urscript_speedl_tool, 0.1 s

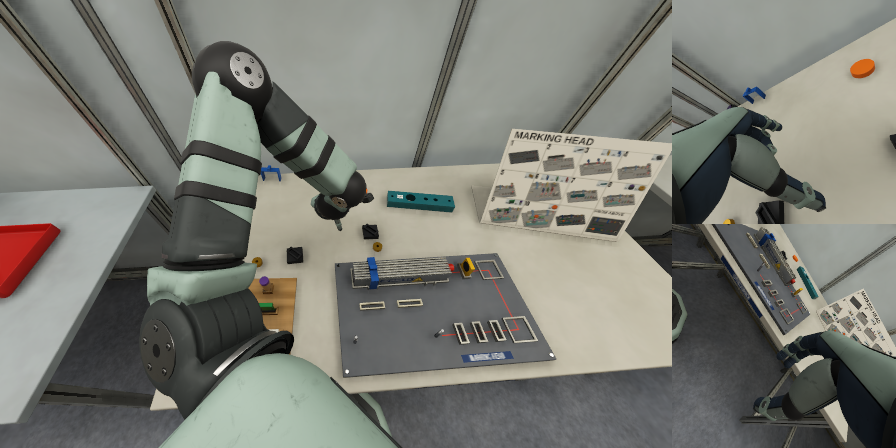R 542 471 -182, 0 100 0, -26 0 97, 51, tips 12 8 104, 20 71 105, 5 71 105, -8 34 56. L -17 532 452, 15 98 11, 51 2 -86, 61, tips 13 11 103, 13 -89 104, 5 -37 63, -8 -34 55. Base. Head 40 52. Camera 654, 0 78 62, 100 0 0

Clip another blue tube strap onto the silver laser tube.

speedl(in_tool([0.003, 0.005, -0.002, 0.00, 0.00, 0.00]), a=5) # right
rq_move(93) # right
set_thumb([0.000, 0.000, 0.000]) # right
set_index([0.000, 0.000, 0.000]) # right
set_middle([0.000, 0.000, 0.000]) # right
set_ring([0.000, 0.000, 0.000]) # right
speedl(in_tool([-0.024, -0.284, 0.006, 0.15, 0.30, -0.69]), a=5) # left
rq_move(63) # left
set_thumb([0.000, 0.000, 0.000]) # left
set_index([0.000, 0.000, 0.000]) # left
set_middle([0.000, 0.000, 0.000]) # left
set_ring([0.000, 0.000, 0.000]) # left
set_base([0.000, 0.000, 0.00])
set_head([0.00, 0.00])
